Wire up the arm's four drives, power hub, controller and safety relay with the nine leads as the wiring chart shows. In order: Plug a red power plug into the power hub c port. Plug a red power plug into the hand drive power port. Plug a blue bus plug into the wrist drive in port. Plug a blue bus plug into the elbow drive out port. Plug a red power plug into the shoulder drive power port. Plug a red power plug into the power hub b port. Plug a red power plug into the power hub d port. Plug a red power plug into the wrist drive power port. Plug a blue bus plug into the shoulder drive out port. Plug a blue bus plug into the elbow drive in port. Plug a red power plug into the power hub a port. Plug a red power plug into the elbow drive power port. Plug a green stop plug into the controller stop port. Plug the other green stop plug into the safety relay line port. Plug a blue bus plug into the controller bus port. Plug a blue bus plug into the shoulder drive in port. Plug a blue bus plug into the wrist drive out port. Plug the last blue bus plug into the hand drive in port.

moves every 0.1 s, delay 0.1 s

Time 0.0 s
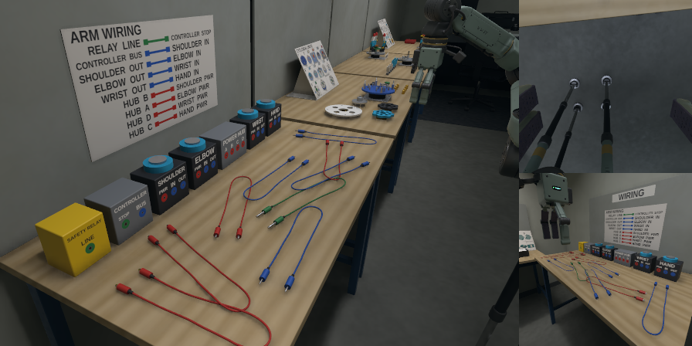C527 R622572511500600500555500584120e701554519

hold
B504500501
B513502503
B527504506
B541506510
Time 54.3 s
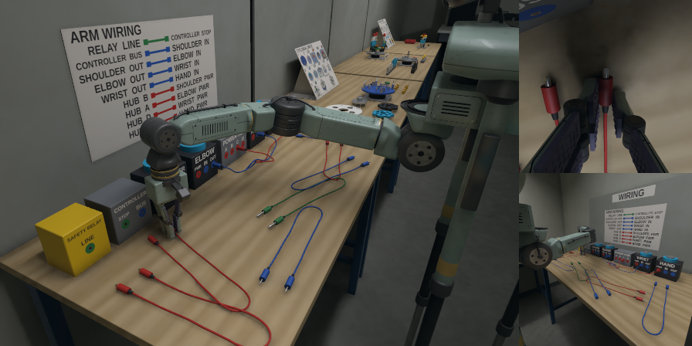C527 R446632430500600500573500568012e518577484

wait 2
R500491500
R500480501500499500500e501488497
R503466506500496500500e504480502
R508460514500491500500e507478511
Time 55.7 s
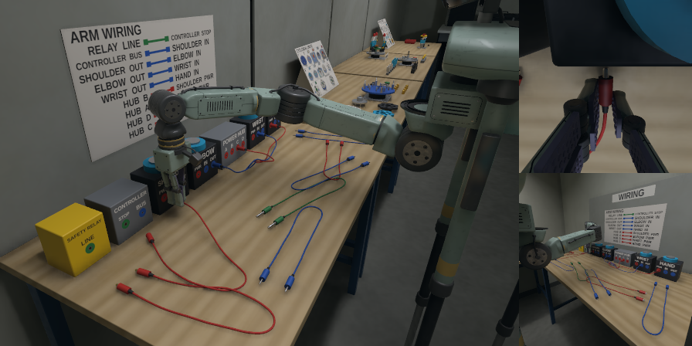C527 R446622450501600500547500589012e523573496

hold
hold
R497501501500498500500
R494501503500497500500
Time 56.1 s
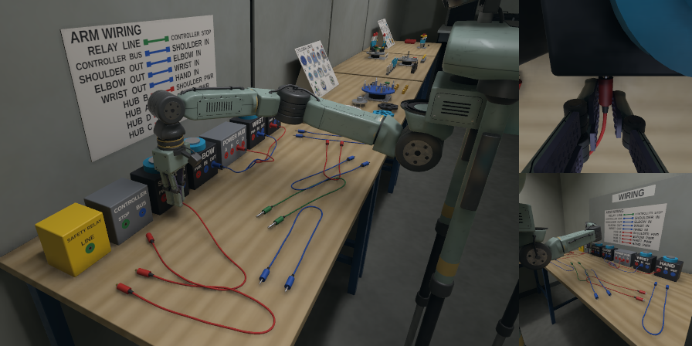C527 R446622450500600500547500588012e523573496

R493501504
R493500504
R493500504
R493500503
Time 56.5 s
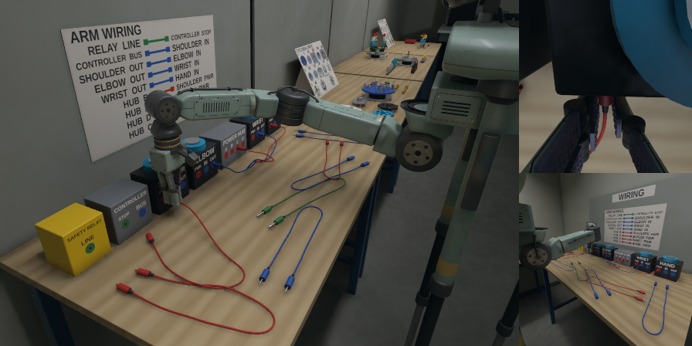C527 R443623451500600500544500590012e522574494

R493500504
R493500504501500502500
R492501504
R491501504501500503500
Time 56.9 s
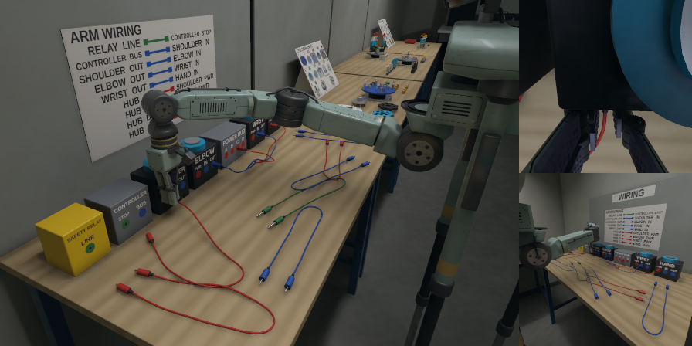C527 R442623452501600500544500590012e521574492

hold
hold
R497501501500500502500
R500501500500500501500
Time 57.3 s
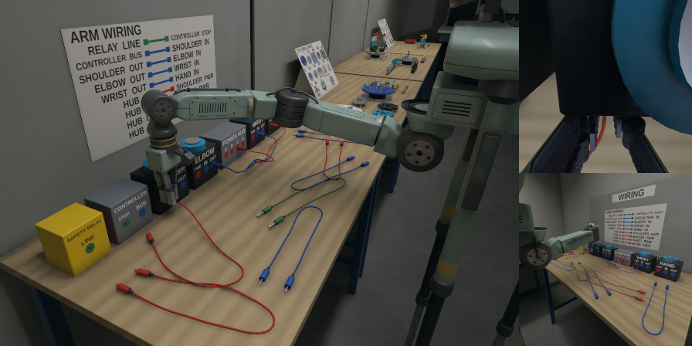C527 R441623452500600500544500590012e521574492

R501501500
hold
hold
R501501500500500499517
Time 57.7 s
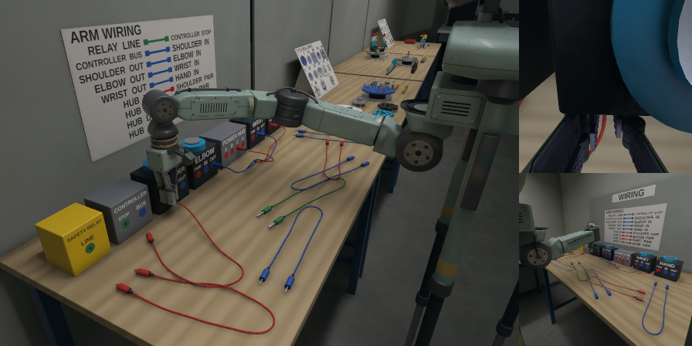C527 R441623452499600500544500590012e521574493

hold
hold
hold
hold
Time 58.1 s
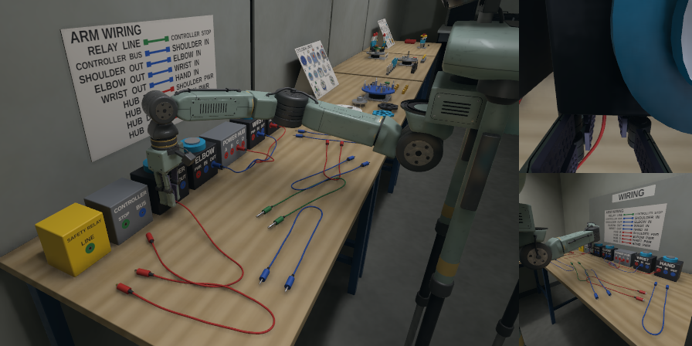C527 R441623452500600500544500590024e521574493

hold
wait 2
R504495498e503494503
R510489495e506489507
R519479490
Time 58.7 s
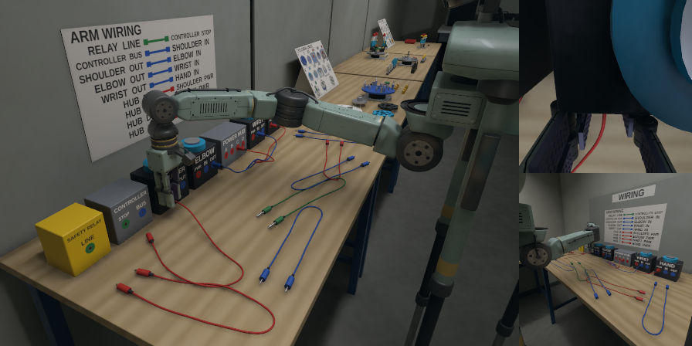C527 R442623452500600500544500590029e521573493

R527474484
R532477482500501500500
R534483483499502500500
R528490487
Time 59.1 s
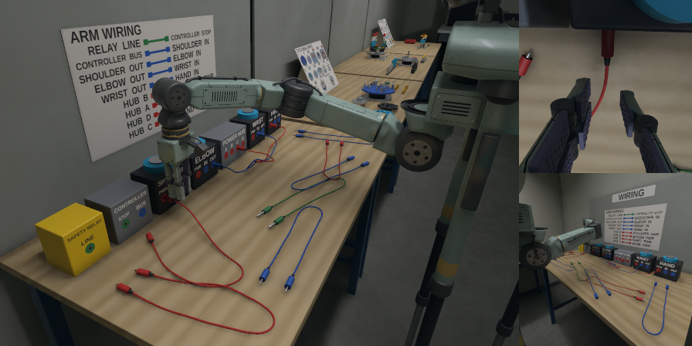C527 R452613446499600500544500590029e525568498

R518495492500501499500e505493506
R508498495
hold
R500501500
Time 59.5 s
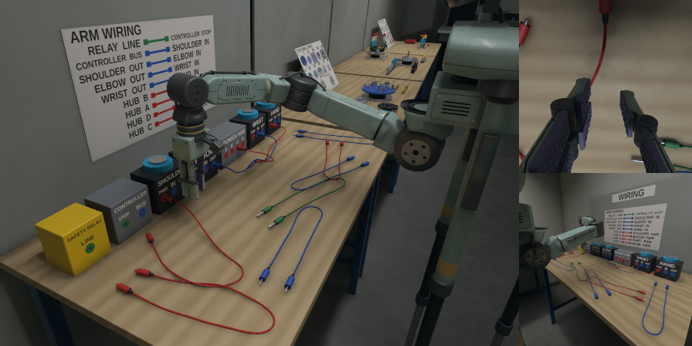C527 R460610442499600500546500589029e527565502

hold
hold
hold
B499502500
B499507500
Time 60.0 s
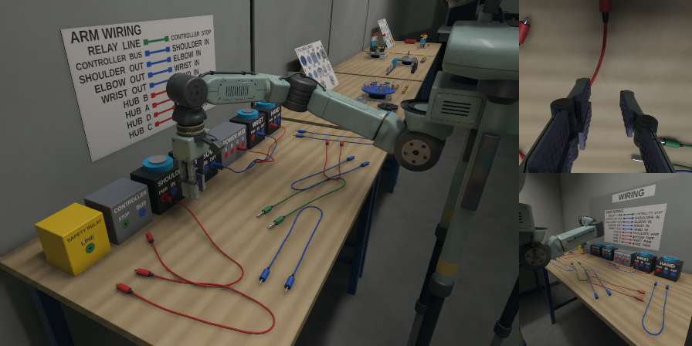C527 R460611442500600500546500589029e527565501

B499514500
R500500499 B499522500
B499529500
B499535499
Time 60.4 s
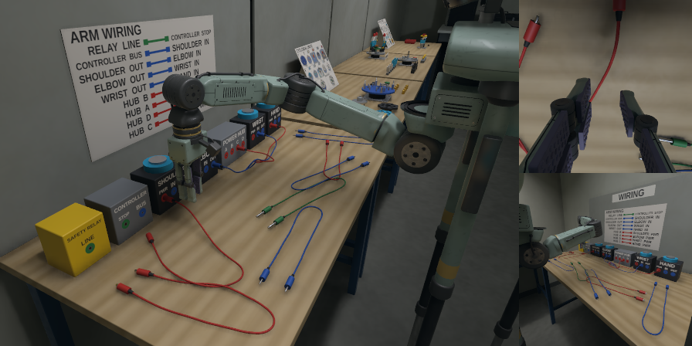C527 R458611438500600500546500589029e525565497

B498539499
B498540499
B498540500
B498539500
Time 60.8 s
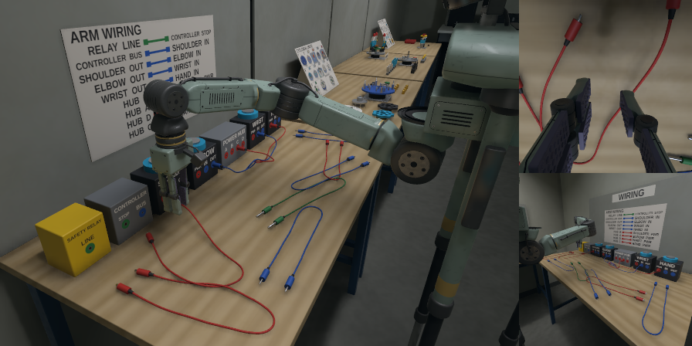C527 R452611424500600500546500589029e519565483

B498537500
B498533500
B499528499
B499521499
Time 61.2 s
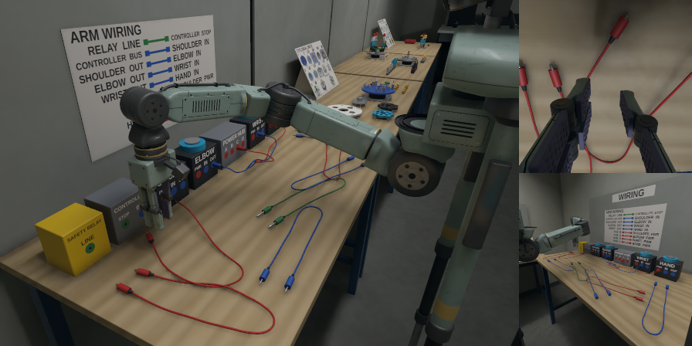C527 R445611410500600500546500589029e512565469

B499513500
B499505500
hold
hold
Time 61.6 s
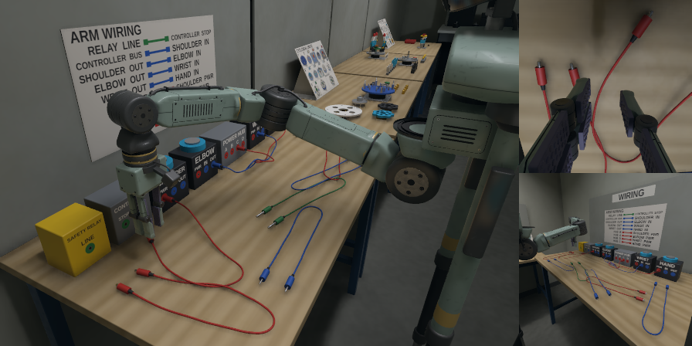C527 R443611404500600500546500589029e510565463

hold
hold
R496501507500507500500
R492503516500516500500
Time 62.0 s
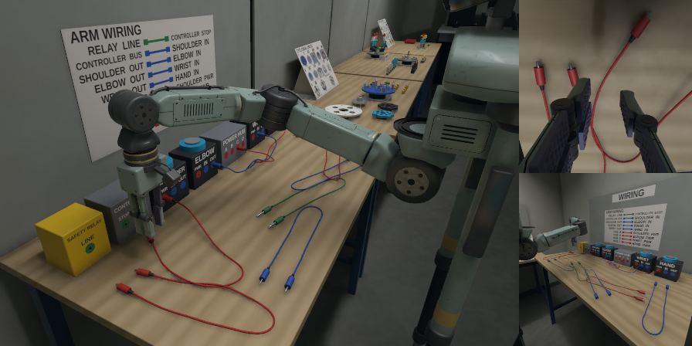C527 R443611405500600500546500589029e510565464

R486506528500528500500
R483506533500536500500e504500507
R485505531500533500500e503499506
R490503521500523500500e502498503
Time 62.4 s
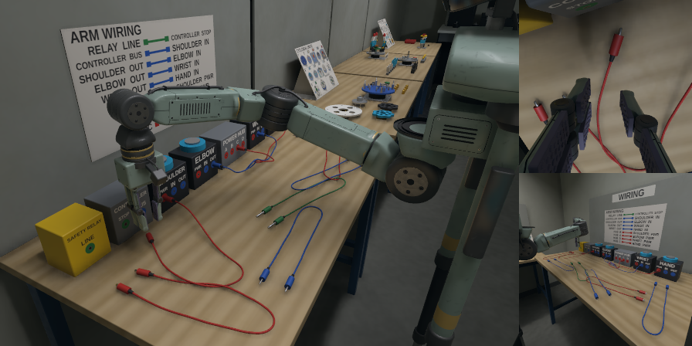C527 R438613415500600500575500566029e511566466

R495503512500512500500e501500502
R498501504e500502501
Re500499500
hold
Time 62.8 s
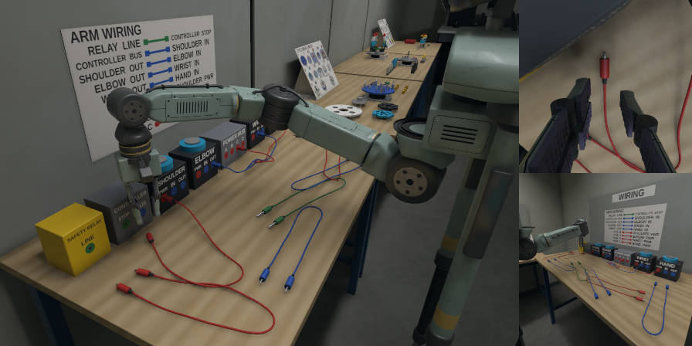C527 R435614421500600500587500549029e511566467

hold
R500507499
R499515498
R499527499
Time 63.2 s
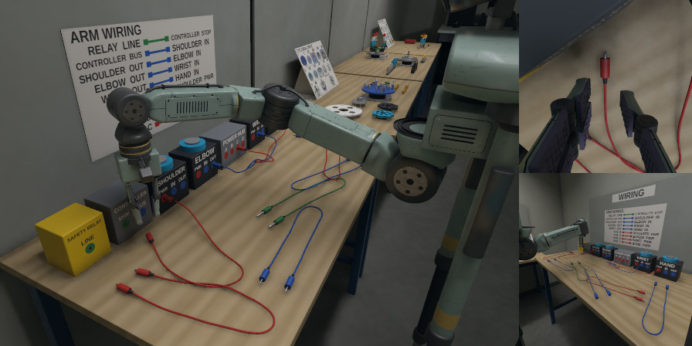C527 R435614420500600500587500549029e511566467

R500534500
R499534501
R499527500
R499519500
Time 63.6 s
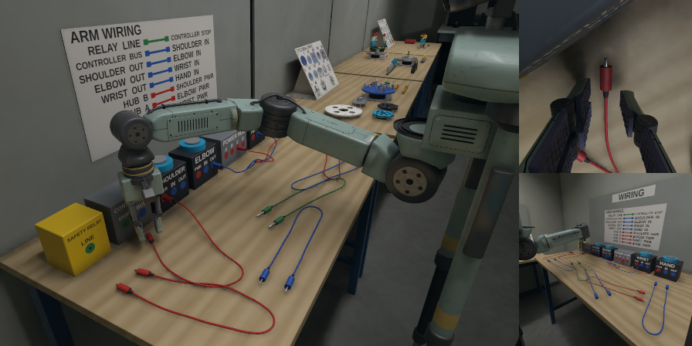C527 R435627420500600500587500549029e510573469

R500513500
R500506501
hold
hold
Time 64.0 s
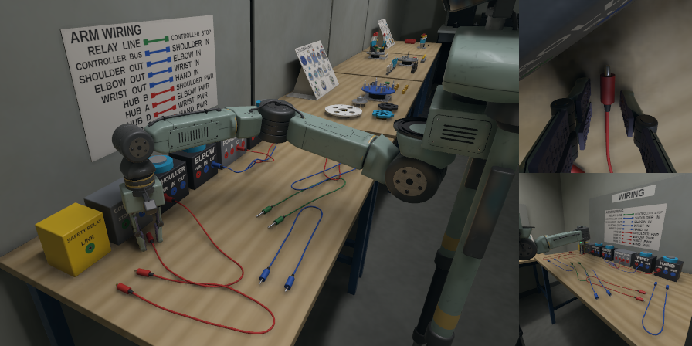C527 R434633420500600500587500549030e510576469

R500501500500499500490
R500501500500499500490
R500501500500500500490
R500501500500500500474
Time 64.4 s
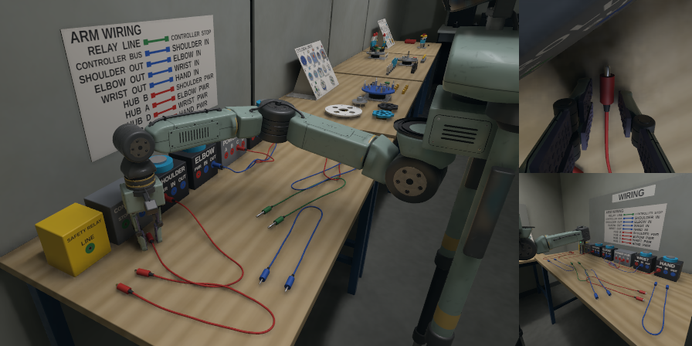C527 R435633420500600500587500550023e510576470

Re500496499
hold
hold
hold
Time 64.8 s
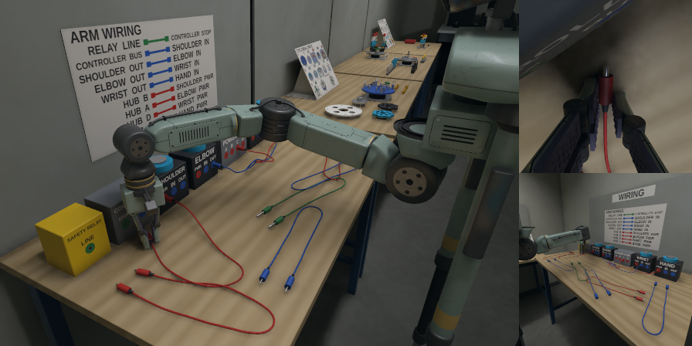C527 R435633420500600500587500550012e510575469

hold
hold
R501491498
R504479498
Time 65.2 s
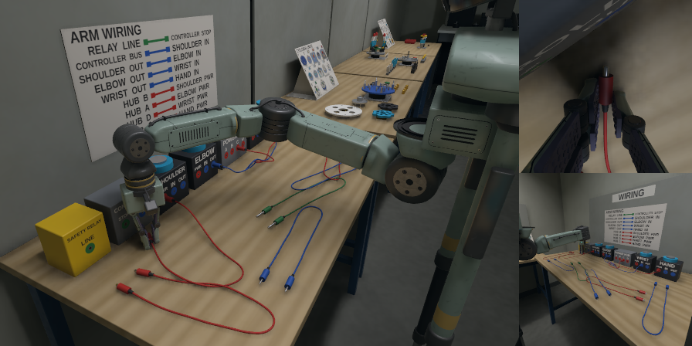C527 R435633420500600500587500550012e510575469

R511462504500499500500
R518453515500497500500e515475514
R525458532500494500500e526477528
R531471547500492499500e533485538
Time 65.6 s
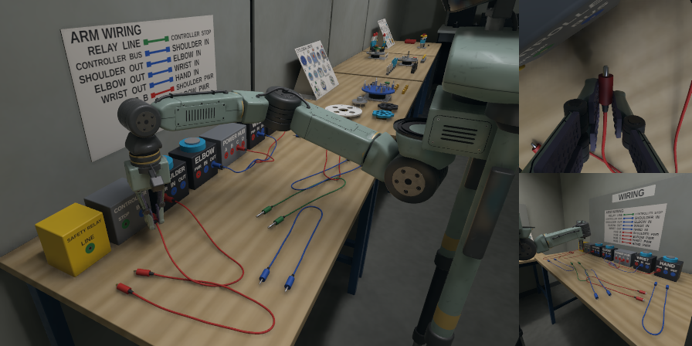C527 R440617424499600500585501553012e514569472

R533482555500492499500e537493541
R533485559500491499500e540496540
R533486560500491499500e542497537
R533488560500491499500e542498533
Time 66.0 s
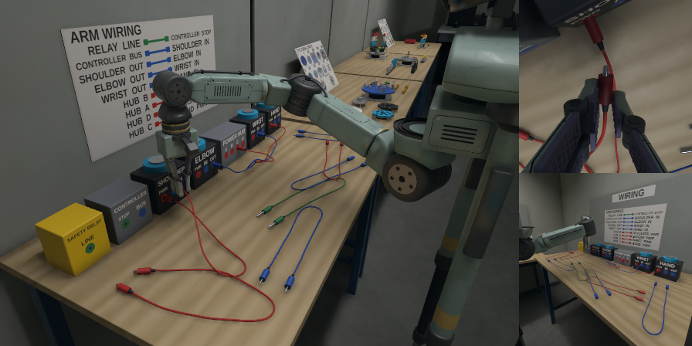C527 R453609446499600500578501563012e529564488

R531493557500491499500e542501529
R531497558500490499500e543504527
R531503556500491499500e541508524
R533509557501491499500e543512523
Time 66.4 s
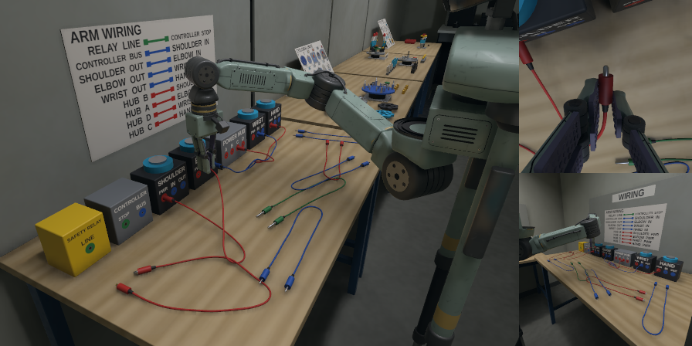C527 R466606470499600500569501573012e546564501

R534512559501491499500e542512520
R533512560500491499500e543508516
R532512561500491500500e544499511
R532514562500491500500e542501509
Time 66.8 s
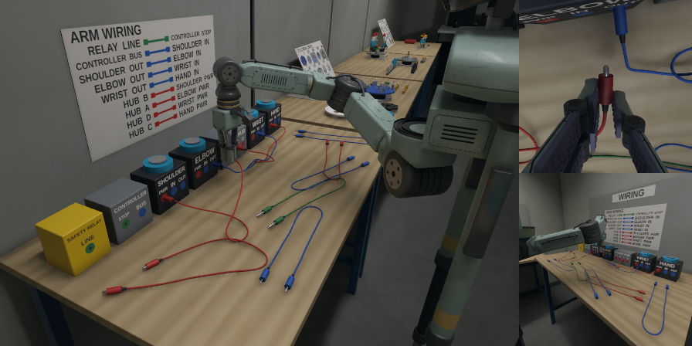C527 R480611495500600500559500581012e564569510

R529513559500491500500e533506507
R523514556501492500500e525509505
R508516547501494499500
R494519537501496499500
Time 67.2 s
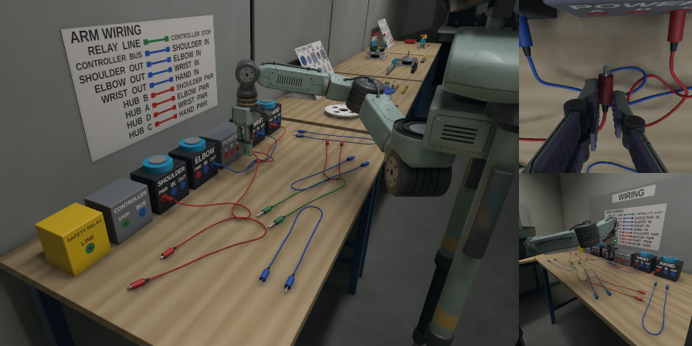C527 R491617519500600499549501587012e579571513

R487517523
R487513512
R492505504
hold
